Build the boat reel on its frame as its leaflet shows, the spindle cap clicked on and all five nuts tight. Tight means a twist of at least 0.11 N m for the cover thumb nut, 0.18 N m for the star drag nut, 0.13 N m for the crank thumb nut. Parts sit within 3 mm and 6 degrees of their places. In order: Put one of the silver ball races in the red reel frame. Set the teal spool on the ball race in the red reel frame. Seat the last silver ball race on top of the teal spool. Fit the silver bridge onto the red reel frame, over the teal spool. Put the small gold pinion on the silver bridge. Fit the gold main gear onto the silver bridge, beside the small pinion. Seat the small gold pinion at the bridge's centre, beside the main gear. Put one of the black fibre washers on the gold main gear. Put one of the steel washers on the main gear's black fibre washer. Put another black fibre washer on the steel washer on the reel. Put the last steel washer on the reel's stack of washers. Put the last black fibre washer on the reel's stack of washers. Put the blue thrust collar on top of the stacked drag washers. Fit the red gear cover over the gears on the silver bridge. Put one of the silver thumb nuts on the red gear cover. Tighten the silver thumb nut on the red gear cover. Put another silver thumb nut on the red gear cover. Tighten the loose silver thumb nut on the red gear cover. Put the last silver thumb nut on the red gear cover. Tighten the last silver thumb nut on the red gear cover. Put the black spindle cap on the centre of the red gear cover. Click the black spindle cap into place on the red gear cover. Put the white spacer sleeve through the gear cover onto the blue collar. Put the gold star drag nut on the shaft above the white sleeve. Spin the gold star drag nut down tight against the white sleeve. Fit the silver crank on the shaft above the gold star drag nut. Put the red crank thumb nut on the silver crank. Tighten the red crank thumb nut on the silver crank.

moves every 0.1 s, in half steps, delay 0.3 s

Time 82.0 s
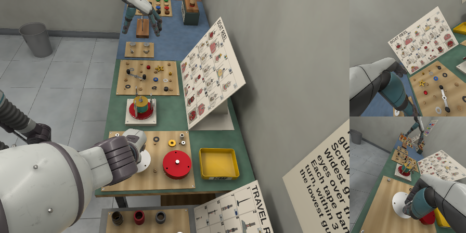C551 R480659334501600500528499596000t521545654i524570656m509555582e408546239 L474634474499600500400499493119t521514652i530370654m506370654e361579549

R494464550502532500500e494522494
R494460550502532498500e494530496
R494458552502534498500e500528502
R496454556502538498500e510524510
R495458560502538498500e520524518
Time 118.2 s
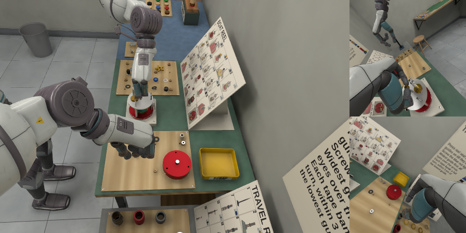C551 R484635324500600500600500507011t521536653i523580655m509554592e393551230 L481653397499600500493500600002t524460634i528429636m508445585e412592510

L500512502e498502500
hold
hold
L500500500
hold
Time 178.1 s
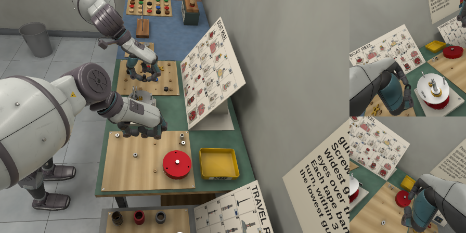C551 R488640342500600500600500507012t524535633i526581635m509554593e409553241 L483652415505599487400506507006t524462633i527426636m509445582e391601522

L486470462508536504500
L482482458506534502500
L482492454506534500500t500497499i500503499
L482498456506532498500
L488504468504522498500m500500501e520490486
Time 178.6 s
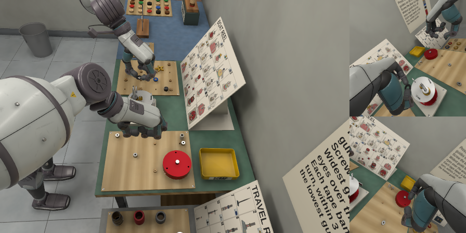C551 R488640342500600500600500507012t524535633i526581635m509554593e409553241 L479642406500600495408502539006t525462633i527426636m509445582e399593521

L492512484502510500500t500498499m500500502
L498508496
Lm500501502
hold
hold
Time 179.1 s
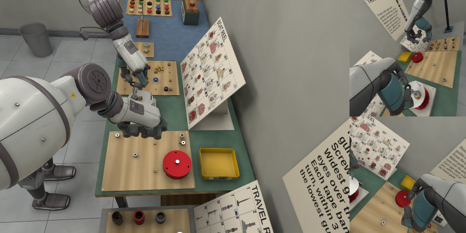C551 R488640342500600500600500507012t524535633i526581635m509554593e409553241 L475642397501600500419500558006t524462633i527427636m509445582e405591518

L500506500
L500510500
L500516500
L500518500
L498518500
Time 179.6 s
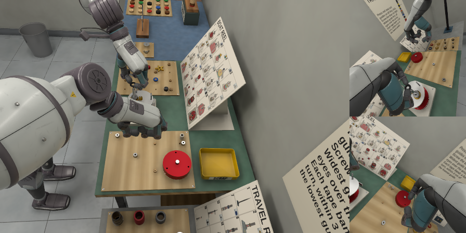C551 R488640342500600500600500507012t524535633i526581635m509554593e409553241 L475643397500600500419500558005t524462633i527427636m509446584e405591518

L498512500
L500508498
L502506498500502500500
hold
L498502498
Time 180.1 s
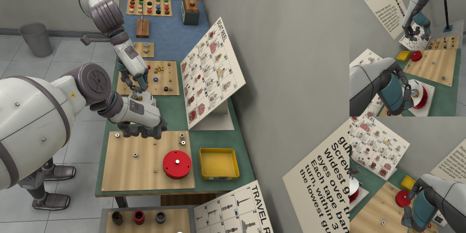C551 R488640342500600500600500507012t524535633i526581635m509554593e409553241 L475646397500600500419500558005t524462633i527427636m509446584e404593517

L496500500
L496502502
L500502504
L502502504
L504502502
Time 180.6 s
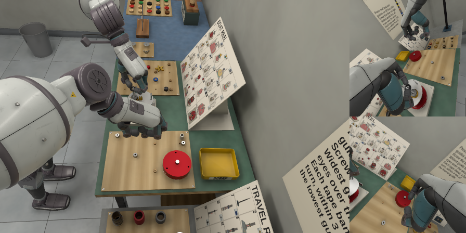C551 R488640342500600500600500507012t524535633i526581635m509554593e409553241 L475647397500600500419500559005t524462633i527427636m509446584e404594517

L504502500
L504502498
L502504498
L498502498
L496502498
